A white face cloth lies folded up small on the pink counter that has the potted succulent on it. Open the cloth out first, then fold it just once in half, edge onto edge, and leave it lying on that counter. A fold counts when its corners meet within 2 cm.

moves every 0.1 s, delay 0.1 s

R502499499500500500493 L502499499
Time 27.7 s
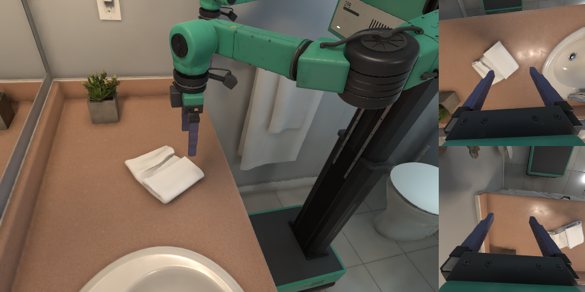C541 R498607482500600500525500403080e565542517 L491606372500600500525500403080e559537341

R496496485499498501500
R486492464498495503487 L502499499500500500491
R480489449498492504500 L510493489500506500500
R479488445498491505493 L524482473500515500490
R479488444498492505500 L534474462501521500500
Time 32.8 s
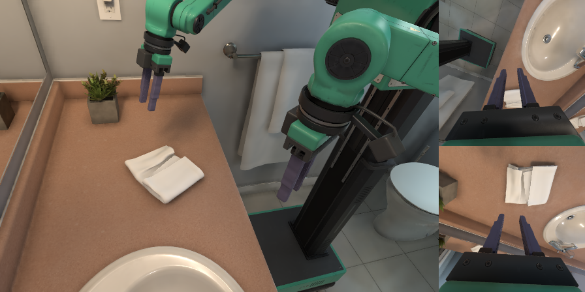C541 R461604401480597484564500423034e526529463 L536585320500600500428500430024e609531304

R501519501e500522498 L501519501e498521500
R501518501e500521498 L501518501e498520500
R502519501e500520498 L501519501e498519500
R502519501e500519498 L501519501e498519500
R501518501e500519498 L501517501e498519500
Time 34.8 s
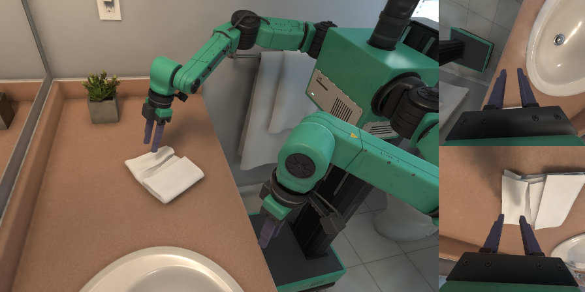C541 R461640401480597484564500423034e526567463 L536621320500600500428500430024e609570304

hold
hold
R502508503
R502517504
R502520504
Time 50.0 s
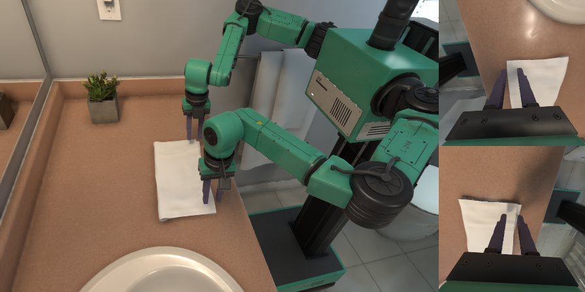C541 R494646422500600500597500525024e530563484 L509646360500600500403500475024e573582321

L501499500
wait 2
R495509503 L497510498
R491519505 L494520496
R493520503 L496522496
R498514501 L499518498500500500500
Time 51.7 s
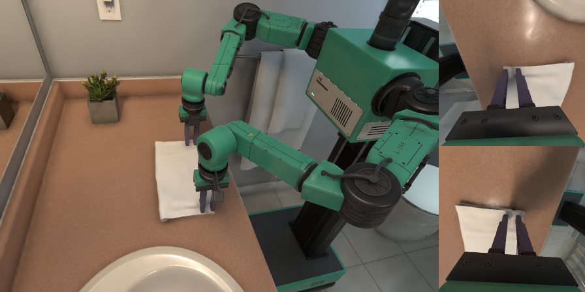C541 R491654423500600500597500525016e529567482 L507655359500600500403500475017e572585323

R501500500500500500497 L502502500500500500496
L501502500500500500497
R500500500500500500497 L501502499500500499497
hold
R500500500500500500497 L501502500500500500497
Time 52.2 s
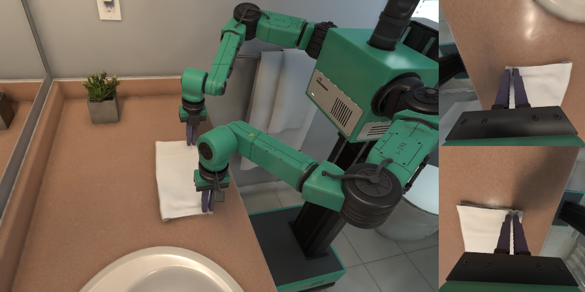C541 R491653423500600500597500525005e529567482 L507655359500600500403500475007e572585323

hold
hold
hold
hold
R487479496498500505505 L488480495499500504505
R474457492496500509500 L474457491498500509500e495482499
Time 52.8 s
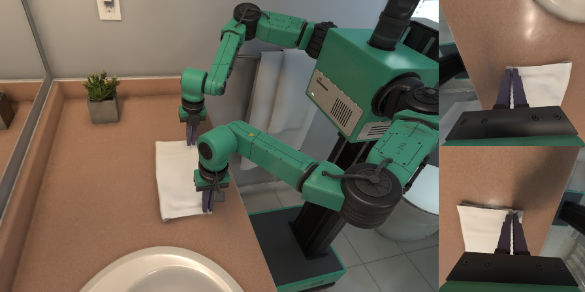C541 R491653423500600500597500525004e529567482 L507655359500600500403500475005e572586323

R469447491496500510500 L469446490498500511500e495478499
R469447491496500511500 L470446491498500512500e494481501
R470447490496500512500 L470446491498500512500e493482503
R469447490496500511500 L469446490497500512500e492480505
R469447490496500511500 L468446490497500512500
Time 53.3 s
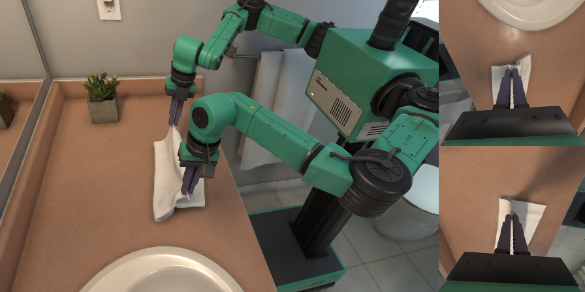C541 R475628419481598493595520524005e530558483 L491629354481598498405481476004e569576323

R469447491495500512500e501484491 L468446491498500512500
R469447491495500512500e501485489 L469446491498499512500
R469447490495500512500e501486486 L470446491498499513500
R470447490496500512500 L469446490497500513500
R471448491496500511500 L470448490497500512500
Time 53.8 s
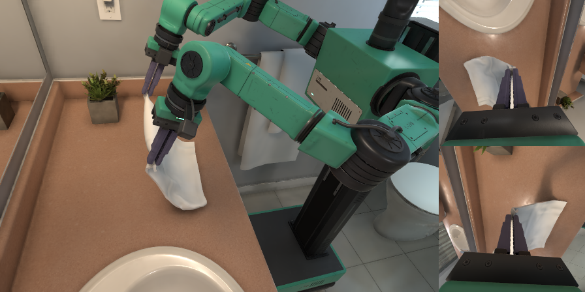C541 R457599414462591486589540522004e531550478 L473600350460592495411460476004e564565328

R476456493496501510500 L476455492498500511500
R486470496497501508500 L486468496498500509500
R508500502499500503500 L508500503499500502500
R530530508502500496500e503505525 L530530509500500496500
R540545512503500493500 L541545511501500492500
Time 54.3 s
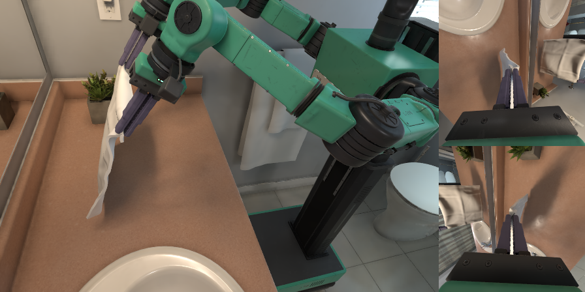C541 R448582412450585482582553519004e531546474 L464582347448585492418447477004e562559332

R542548513504500491500 L543548511502500491500e519518478
R542549513504500491500 L542549512502500490500
R541549512504500491500e502511517 L541549512502500490500
R541549512504500491500e502510515 L541549512502500490500
R542549513504500491500e502512513 L542549512502500490500
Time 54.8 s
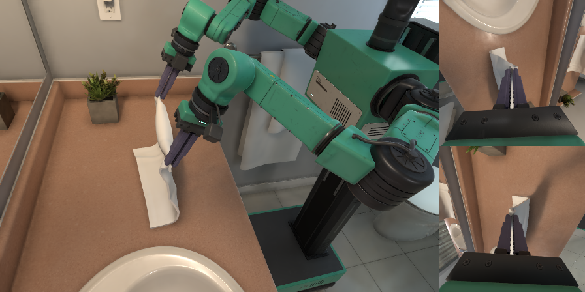C541 R469607417461591487589541522004e534552488 L485607353460591493412459477004e572569320

R542548513503500491500e502513511 L542549512501500490500
R541547512503500491500 L542548512501500490500
R540547512504500491500 L542547512501500490500
R539546511504500492500 L541546511501500491500
R537542511503500494500 L537543510501499493500
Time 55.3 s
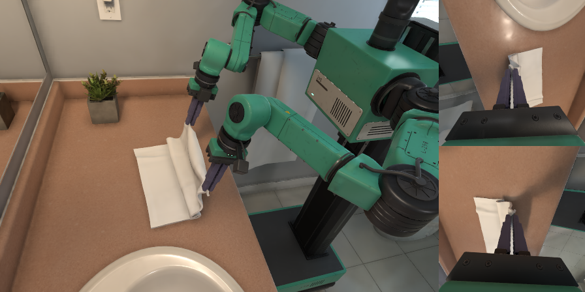C541 R491634423476597493594525524004e535559494 L507633358476597495406475476004e580578315

R534537510502500495500 L534538510501499495500
R529531509 L530531509501500497500
R524525507500500499520e502508505 L524524507501500499520
R515514503 L514514504
hold
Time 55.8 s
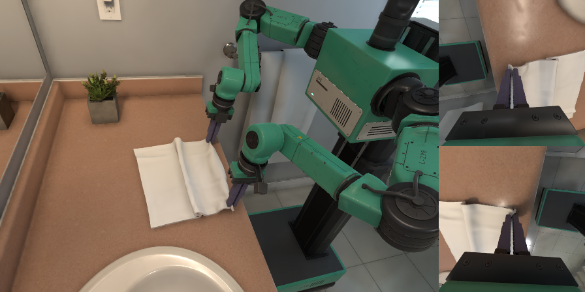C541 R508653427483598495595517524004e536566497 L524653362483598496405483475004e586585313

L501500501e498496501
R500498501 L501499501
R505490502 L506491501
R509483503 L510483502
R507486502 L507485502
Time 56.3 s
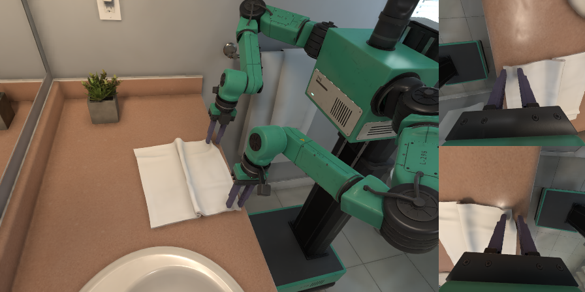C541 R510653428484599495595517524024e536566498 L526653363483599496405483475024e587585312

L503494501
R501499500
R500500500
R496498499500500501500 L497498499499501501500
R477489492498500506500 L479489496498500506500
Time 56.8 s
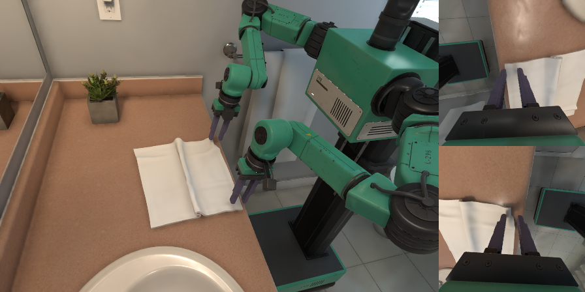C541 R511649428483599495595517524024e538565499 L527649363483599496405483475024e588583311

R455481484497500511500 L459481492497500510500
R443482481497500511500 L448482489497500511500
R440488480497500509500 L445489488497500509500
R441496479e486500469 L446497489498500506500
R443504480499500503500e485502461 L448504490
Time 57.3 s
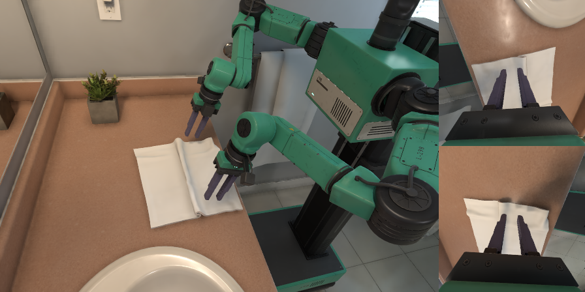C541 R488643421469595492592532523024e533564492 L506643360470595492408469476024e580583315

R446509481 L451510490
R452514483 L456514491
R467521489 L470521493
R482524494 L483524495e489508515
R490515497 L486516496e490503513
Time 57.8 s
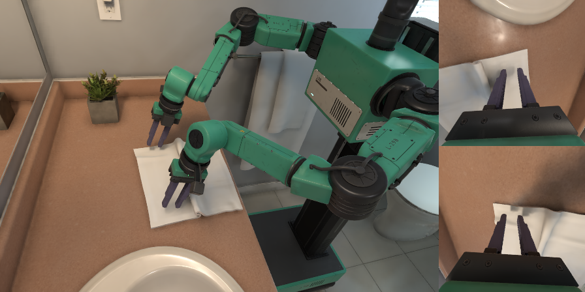C541 R461650413468594491591533523024e527569472 L481650356468594492409467476024e567585328

R491505499 L484505496
R490502499 L482503495
R488502498 L479503495
R488502498 L478503495
R491499499 L482500495
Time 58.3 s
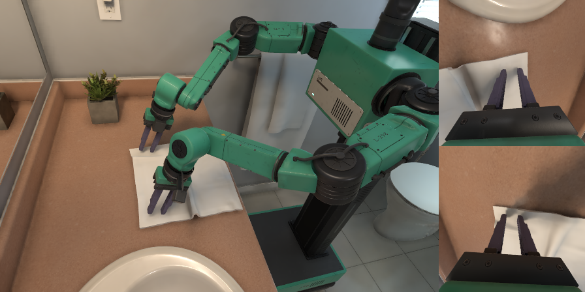C541 R455653411467594491591534523024e526573465 L472653354468594491409466477024e561586336

R501484502 L496485498
R514470506 L513472502
R535474512 L536475507
R554488517e507481544 L555488512
R562496520e510485542 L564496514e534500464
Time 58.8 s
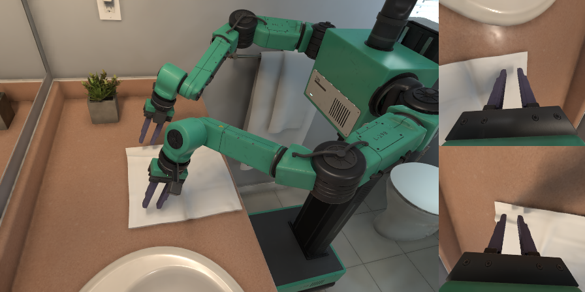C541 R459645413467594491591535523024e527568474 L473645354467594491409466477024e563583331

R563499521 L565500514e534499470
R562502520501500497500 L564502514501500497500e532499476
R563504520501500495500 L565504515502500495500
R565509520503500490500 L566509516503500490500
R563513519505500485500 L564514517504500484500
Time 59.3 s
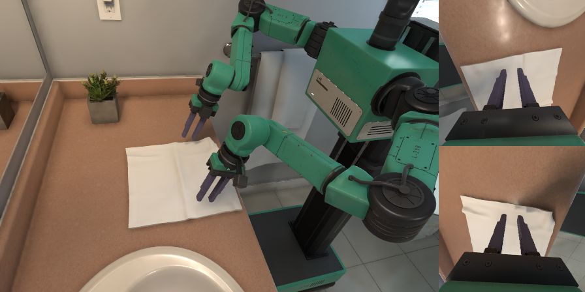C541 R492645423468594491592533523024e535564495 L507644360468594492409467476024e582583315

R542511513504500487500 L542511511503500487500
L517505504502500493500
R503501501
L501500500500500499500
hold
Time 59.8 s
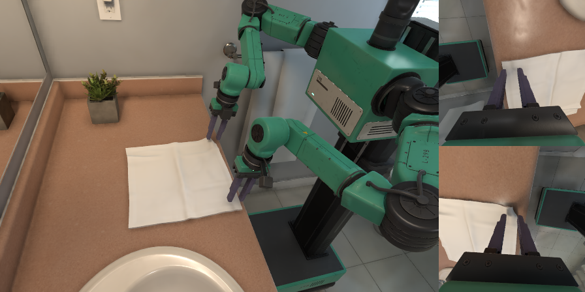C541 R509649427483598495595518524024e537565499 L525648364483599496405483475024e586584312

hold
hold
L502500500
R502500500
hold
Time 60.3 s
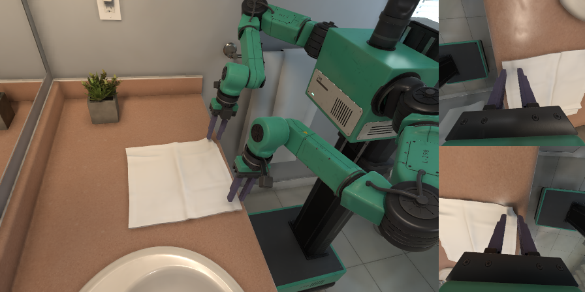C541 R510648427483598495595517524024e537565499 L525648364483598496405483476024e586584312

hold
hold
R504506496 L506507502
R506514492 L509515503
R505516493 L507516502
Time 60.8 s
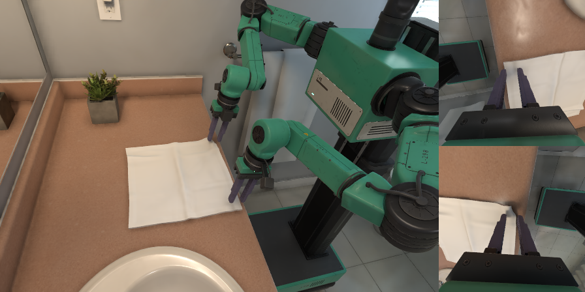C541 R511651426483599495595517524024e537565498 L527651365484599495405483475024e587584312

R503513497e496502493 L503513501
R502507500 L502508501
hold
R501501501
R500501501500500500496 L501501500500500500496
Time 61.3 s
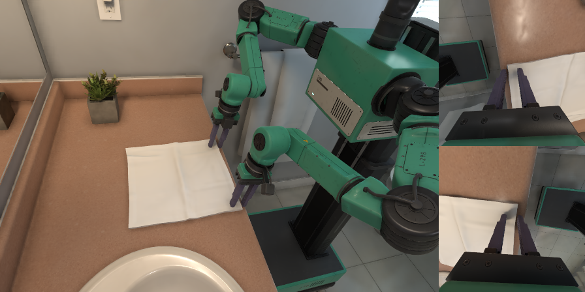C541 R512655425483598495595517524024e535567495 L528655365483598495405482476024e587587313

hold
R500500501500500500496 L501501500500500499496
R500500500500500500496 L500500500500500499496
L500501500
R500500500500500500496 L500501500500500500496
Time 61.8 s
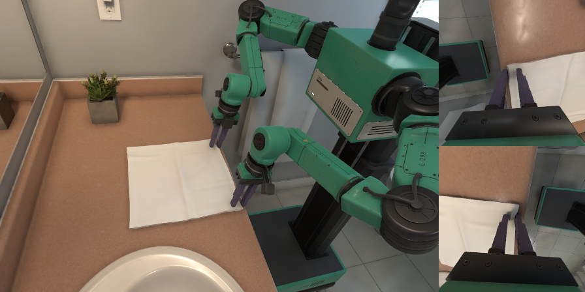C541 R512655425483598495595517524016e535567495 L528655365483599495405483476020e587587313

L501501500501500500496
R501501500500500500497
L502501500500500499496
R501501501501500500497
L501501500500500500497
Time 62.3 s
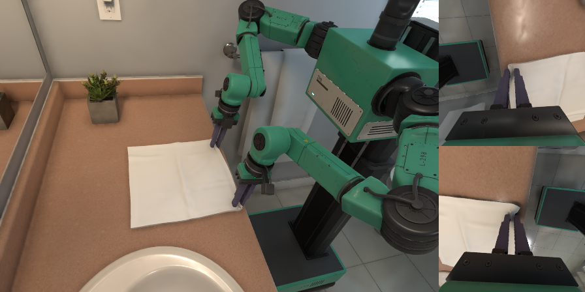C541 R511655425483598495595518524005e535567495 L528655365483598495405482476010e587586313

hold
L502502500500500499497
R501501500500500500497
hold
R501501501500500499500
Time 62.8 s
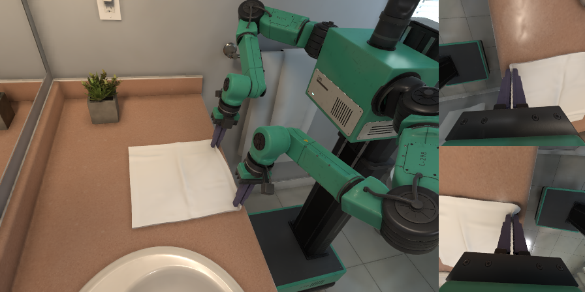C541 R511655425483598496595518524004e535567495 L528655365483598495405482476003e587586313

hold
L502502500500500500505
R501501500500500500505
hold
hold
